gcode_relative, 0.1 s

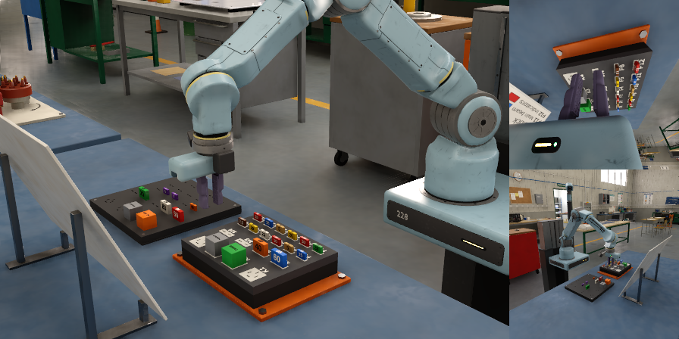R 639 -89 100, 0 0 -100, -100 0 0, 18. Base. Camera 1204 792 537, -56 -75 -35, -80 60 -2

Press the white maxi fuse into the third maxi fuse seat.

G91 G1 X0.4 Y-23.8 Z-2.3 A0.0 B0.0 C0.0 S18.3
